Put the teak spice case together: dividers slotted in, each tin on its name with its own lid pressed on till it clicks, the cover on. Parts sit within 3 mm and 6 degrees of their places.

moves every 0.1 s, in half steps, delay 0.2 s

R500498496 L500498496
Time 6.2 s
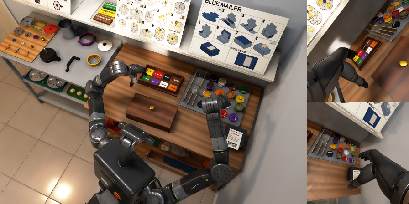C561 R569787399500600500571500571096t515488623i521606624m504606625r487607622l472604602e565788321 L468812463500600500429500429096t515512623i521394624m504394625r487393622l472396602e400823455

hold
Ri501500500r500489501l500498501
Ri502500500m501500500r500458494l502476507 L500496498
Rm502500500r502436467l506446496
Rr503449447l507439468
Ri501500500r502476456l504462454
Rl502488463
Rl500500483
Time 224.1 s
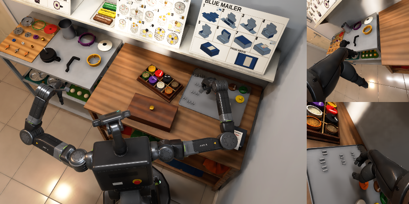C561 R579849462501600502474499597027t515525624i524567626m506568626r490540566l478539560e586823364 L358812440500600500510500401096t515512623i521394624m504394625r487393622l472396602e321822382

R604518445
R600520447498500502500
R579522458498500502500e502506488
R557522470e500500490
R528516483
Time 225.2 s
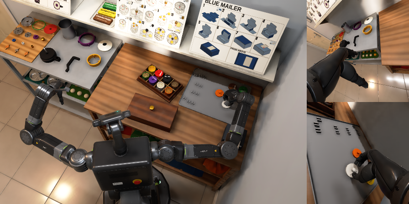C561 R608856447500600500473500596027t515525624i524567626m506568626r490540566l478539560e586829357 L358812440500600500510500401096t515512623i521394624m504394625r487393622l472396602e321823382

R498522498
R500512498
hold
hold
hold
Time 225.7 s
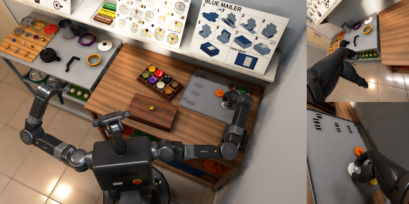C561 R608862447500600500473500596027t515525624i524567626m506568626r490540566l478539560e586830356 L358812440500600500510500401096t515512623i521394624m504394625r487393622l472396602e321823382

Rt500505500i500494500m500494500
hold
Ri500494499m500494499
Rt500504500i500493499m500494499
Rt500504500i500494500m500494500
Rt500504500
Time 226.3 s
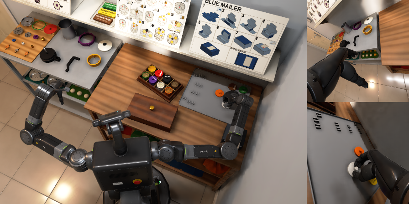C561 R608862447500600500473500596015t515531624i524560625m506561625r490540566l478539560e586830356 L358812440500600500510500401096t515512623i521394624m504394625r487393622l472396602e321823382

Rt500504500i499495500m500495500
Rt500502500i500494500m500497500
Rt500503499i499498499m500498499
Rt501509497i499497498m500497498r500501498l500500498
Rt501514495i498496497m499494496r500500497l501500497
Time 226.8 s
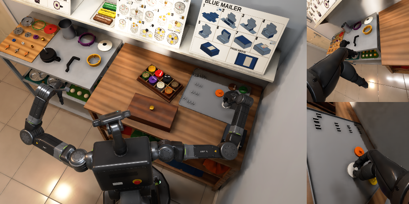C561 R608862447500600500473500596007t515533625i524553626m506556626r490540566l478539560e586830356 L358812440500600500510500401096t515512623i521394624m504394625r487393622l472396602e321823382

Rt501514495r500500497
Ri499494498m500493497r500500497l501501497
R494494498i499493498m500493497r500500497
R482480503500500498500t500512496r500500497l500500498
R462466509r500500497l500500498
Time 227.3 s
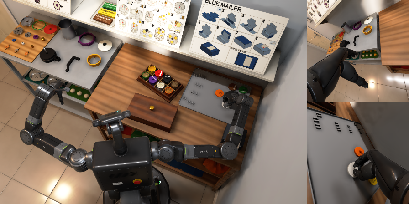C561 R608862447500600500474500596004t516536624i524554625m506556625r490540562l479540555e586830356 L358812440500600500510500401096t515512623i521394624m504394625r487393622l472396602e321823382

R429458518
R403460525502500498500r500501497l500501498
R387464531502500496500
R383468531502500494500
R383470531502498496500r499501498l500501498
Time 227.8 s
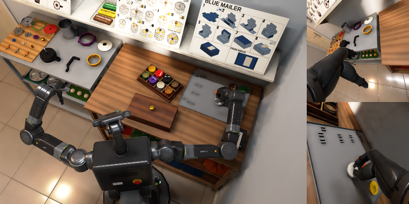C561 R590853453502600501474500596004t516536624i524554625m506556625r491541558l479540553e586829357 L358812440500600500510500401096t515512623i521394624m504394625r487393622l472396602e321823382

R383472531504498496500
R381474531
R381474531504500496500r500502499
R383476531
R381478533504500496500e488452562
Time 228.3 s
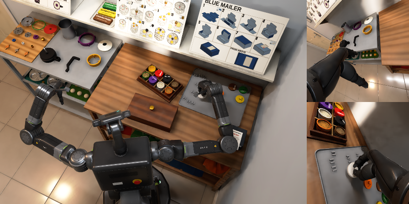C561 R562847461506600503473499596004t516536624i524553625m506556625r490542556l478541551e586822366 L358812440500600500510500401096t515512623i521394624m504394625r487393622l472396602e321823382

R381480533e484450570
R381482531502500496500e476452573
R381480531504500496500e468450579
R383484531504500496500
R383486533504500498500
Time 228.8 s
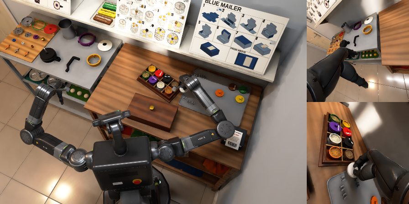C561 R532843470510599505473498596004t516536624i524553625m506556625r490543556l478541551e581810383 L358812440500600500510500401096t515512623i521394624m504394625r487393622l472396602e321823382

R381488533502500496500
R389494531502500496500
R397500527
R427512518504500498500e455484551
R460520509
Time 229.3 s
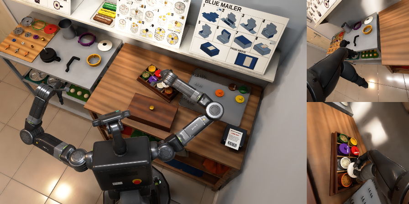C561 R504841479513599506473497596004t516536624i524553625m506556625r490543556l478541551e567797403 L358812440500600500510500401096t515512623i521394624m504394625r487393622l472396602e321823382

R488518502
hold
R502498498
hold
hold
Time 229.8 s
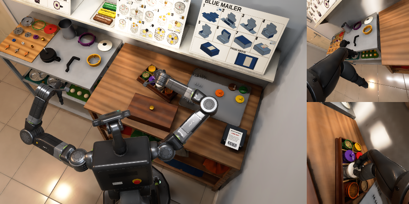C561 R499845480513599508473496596004t516536624i524553625m506556625r490543556l478541551e564797406 L358812440500600500510500401096t515512623i521394624m504394625r487393622l472396602e321823382

hold
hold
R504498498
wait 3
R502508496502498502500
R502516496502498504500
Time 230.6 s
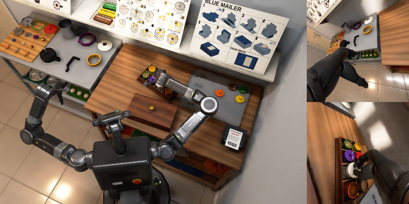C561 R499845480513599508473496596004t516536624i524553625m506556625r490543556l478541551e564797406 L358812440500600500510500401096t515512623i521394624m504394625r487393622l472396602e321823382

R502520496
R502514498502500502500
R504506498t499512496
R508502500
R510498500
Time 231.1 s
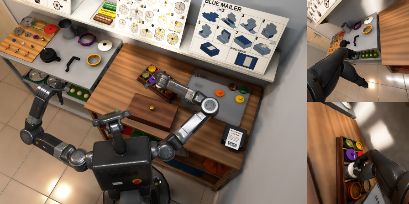C561 R500848480511599509472494596004t516536624i524553625m506556625r490543556l478541551e566799405 L358812440500600500510500401096t515512623i521394624m504394625r487393622l472396602e321823382

R508500500
R508500500498500506500
R508502500496500512500
R506502500495500518500
R504504500495500518500
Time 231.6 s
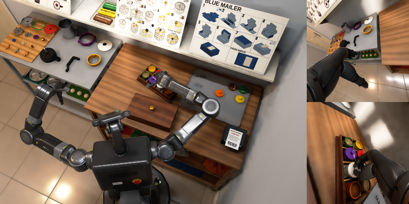C561 R501849481507599508472494596004t515536624i524553625m506556625r490543556l478541551e567800404 L358812440500600500510500401096t515512623i521394624m504394625r487393622l472396602e321823382

R502504500496500512500
R500504498498500508500
R498504496
R500506496
R500506498
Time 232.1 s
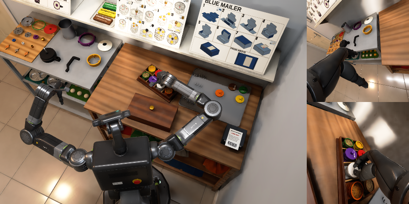C561 R501850481498600506473494596004t515536624i524553625m506556625r490543556l478541551e569802403 L358812440500600500510500401096t515512623i521394624m504394625r487393622l472396602e321823382

hold
R498498498
R498490496
R498488496
hold
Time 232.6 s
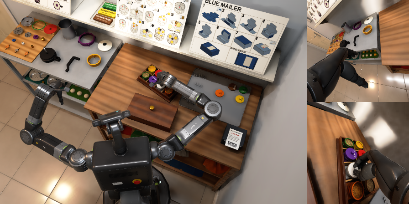C561 R501850480498600505473494596004t515536624i524553625m506556625r490543556l478541551e569802402 L358812440500600500510500401096t515512623i521394624m504394625r487393622l472396602e321823382

R500496498
R500502498
R500504498
R500504498
hold
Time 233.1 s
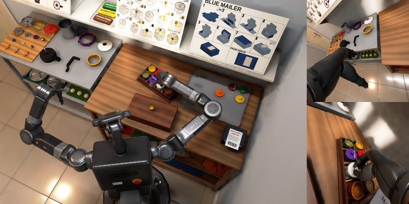C561 R501850480498600506473494596004t515536624i524553625m506556625r490543556l478541551e569802402 L358812440500600500510500401096t515512623i521394624m504394625r487393622l472396602e321823382

hold
R502494498500500504500
R502492498502502506500
R500490500
hold
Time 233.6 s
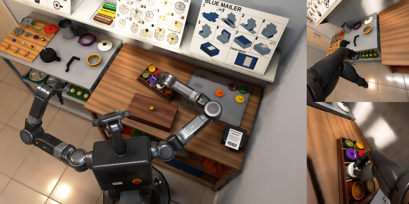C561 R501850480496600506473493596004t515536624i524553625m506556625r490543556l478541551e570802402 L358812440500600500510500401096t515512623i521394624m504394625r487393622l472396602e321823382

R498498498
R500504498
R500506498
R502504498
hold
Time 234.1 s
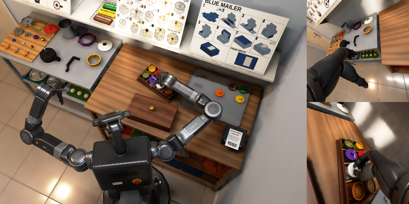C561 R501850480495600506474493596004t515536624i524553625m506556625r490543556l478541551e570803402 L358812440500600500510500401096t515512623i521394624m504394625r487393622l472396602e321823382

hold
hold
R502500498500502500500t500506499i499497499m500496499
R502500498500504500500t500499500i500499500m500499500e500508504
R502500498500506500500i500501500m500501500
R502496498t500499500i500502500m500502500
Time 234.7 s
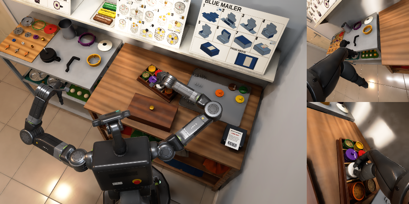C561 R501850480495600507475492596005t515535624i524554625m506556626r490543556l478541551e570803402 L357812440500600500510500401096t515512623i521394624m504394625r487393622l472396602e321823382

R506480498t500498500i500503500m500503500
R516464496t500497500i500503500m500503500
R546462493t500491500i500512500m500509500r500498504l500499503
R578474490498500500500t500493500
R606488487r500498507l501498506
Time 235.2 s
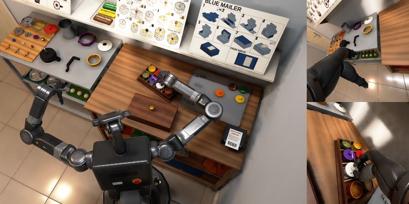C561 R504846480495600507477492597014t515531624i524559625m506561626r490543556l478541551e571803399 L358812440500600500510500401096t515512623i521394624m504394625r487393622l472396602e321823382

R616496487498498498500i499503500l500499504
R620500485498498498500r500499504l500500502
R620502485r500500502l500500502
R618504487498500498500r500500502l501499503
R620506487496498498500r500500502
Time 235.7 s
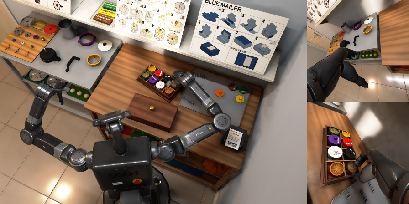C561 R532845477496600505476494597027t515526624i523567625m506568626r490540564l478540557e581810384 L358812440500600500510500401096t515512623i521394624m504394625r487393622l472396602e321823382

R620508485496498498500
R618508485
R618512485498500496500
R618512487498500496500
R616514487498498496500
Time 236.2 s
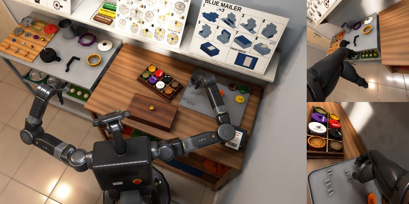C561 R562847473497600502475497597027t515525624i523567625m506568626r490540566l479539560e584816374 L358812440500600500510500401096t515512623i521394624m504394625r487393622l472396602e321823382

R616516487498498498500
R616520485498498498500
R612524485498500498500
R590526489498500496500
R564526492
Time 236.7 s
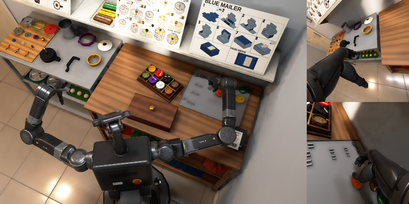C561 R591853470499600501474499596027t515525624i523567625m506568626r490540566l479539560e585818373 L358812440500600500510500401096t515512623i521394624m504394625r487393622l472396602e321823382

R532514495
hold
hold
hold
hold
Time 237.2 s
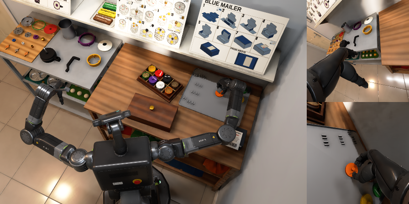C561 R600856469500600500473500596027t515525624i523567625m506568626r490540566l479539560e585817374 L358812440500600500510500401096t515512623i521394624m504394625r487393622l472396602e321823382

hold
hold
R496498500
hold
R496496498
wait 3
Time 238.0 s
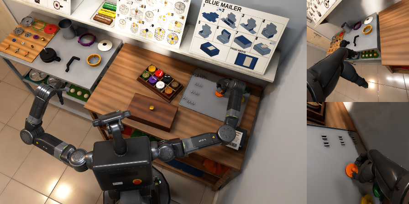C561 R600856469500600500474500596027t515525624i523567625m506568626r490540566l479539560e585817374 L358812440500600500510500401096t515512623i521394624m504394625r487393622l472396602e321823382

R498508498
R498518496
R498524496
R498520498
R498514498
hold
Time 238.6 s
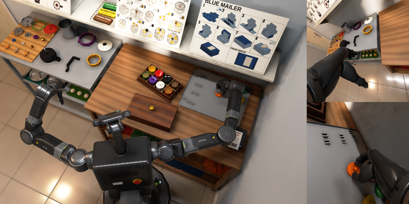C561 R600861469500600500474500596027t515525624i523567625m506568626r490540566l479539560e585818373 L358812440500600500510500401096t515512623i521394624m504394625r487393622l472396602e321823382

hold
hold
Rt500504501i500495500m500494500
hold
Rt500504500i500494500m500494499
Rt500506500i500494500m500494500
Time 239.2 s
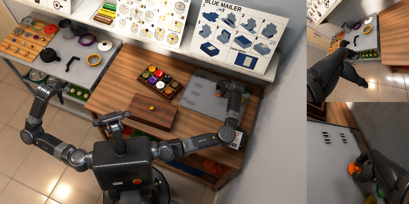C561 R600862469500600500474500596021t515528625i523564626m506563626r490540566l479539560e585818373 L358812440500600500510500401096t515512623i521394624m504394625r487393622l472396602e321823382

Rt500506500i500494500m500494500
Rt500505500i500494500m500495500
Rt500505500i500494500m500494500
Rt500501499i500494499m500499499
Rt500504499i500498499m500498499
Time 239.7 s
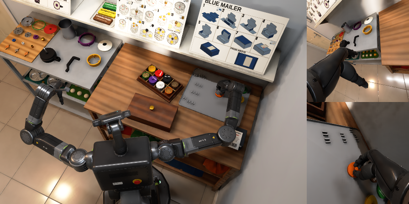C561 R600862469500600500474500596008t515534625i524556626m506557626r490540566l479539560e585818373 L358812440500600500510500401096t515512623i521394624m504394625r487393622l472396602e321823382

Rt501510496i499497498m500496497r500500499l500501499
Rt501516495i499496498m500493497r500500497l501500497
Rt501512496i499496498m500494497
Rt500510497r500500497l501500497
R496494498r500500497l501500497
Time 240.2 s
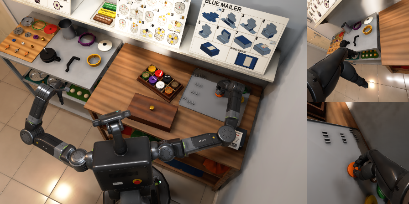C561 R600862469500600500474500596005t516536624i524555625m506556626r490540564l479539558e585818373 L358812440500600500510500401096t515512623i521394624m504394625r487393622l472396602e321823382

R482478497
R464462497r500500497l500500498
R430454498502498498500
R402454497502498496500i499496499r500501497l500501498
R384458499502500494500
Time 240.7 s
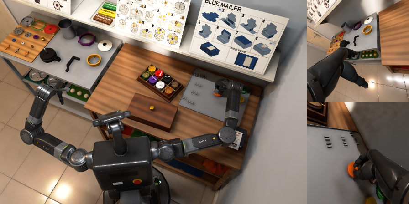C561 R595858469500600500474500596005t516535624i524554625m507556625r491540560l479539554e585819372 L358812440500600500510500401096t515512623i521394624m504394625r487393622l472396602e321823382

R382462497502500494500t501512496i499495498m499493497
R380466497504500494500t501514496i498494498r499501499l500501499
R378468497504500496500t501514495m499492496r499501499
R378472497502500496500
R378472497502500496500i499493497r500501499l500501499
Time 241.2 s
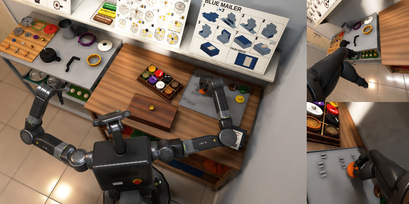C561 R564848469506600503473499596004t516536624i524555625m506556625r490541557l479541552e585818371 L358812440500600500510500401096t515512623i521394624m504394625r487393622l472396602e321823382

R376474496504500494500e489466540
R380476497504500494500e483464546
R380480497
R380482499502500496500
R384488497504500496500t500511497i498496499m500493497r500501499
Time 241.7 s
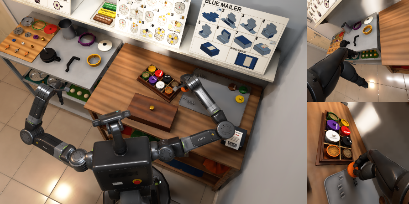C561 R534842469511599505473498596003t516536624i524554625m506556625r490542556l478542551e582809381 L358812440500600500510500401096t515512623i521394624m504394625r487393622l472396602e321823383

R394498497504498496500t499509497m500494497
R426512496502498498500e471474543
R460522497500500498500e485496528
R488518498t500510497e496504512
hold
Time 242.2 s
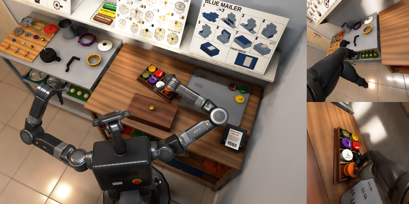C561 R513844469514599507473497596004t515536624i523554625m506556625r490543556l478542551e575800392 L357812440500600500510500401096t515512623i521394624m504394625r487393622l472396602e321823383

R500498498
hold
hold
hold
hold
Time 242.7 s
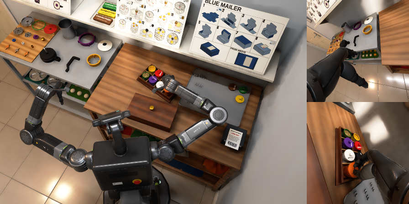C561 R512845469514599507473497596004t515536624i523554625m506556625r490543556l478542551e574800393 L358812440500600500510500401096t515512623i521394624m504394625r487393622l472396602e321823382

R502498498
hold
R502498498
Rt499509497
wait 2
R502508498504500504500
R502516498504498506500
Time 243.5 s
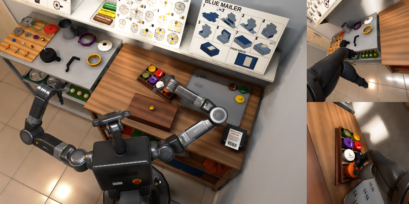C561 R512845469514599507473497596004t515536624i523554625m506556625r490543556l478542551e575800393 L358812440500600500510500401096t515512623i521394624m504394625r487393622l472396602e321823382

R502518498504498504500
R500512498
R502508498
R506502498
R508500500
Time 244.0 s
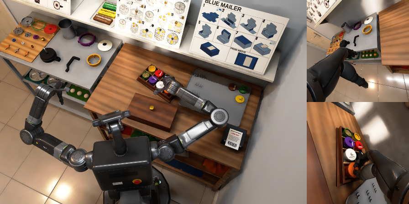C561 R513848469511599510472494596004t515535624i523554625m506556625r490543556l478542551e576803391 L358812440500600500510500401096t515512623i521394624m504394625r487393622l472396602e321823382

R508498500500500502500
R508500500498500506500
R506502500496500512500
R506504500496500516500
R506504500495500518500
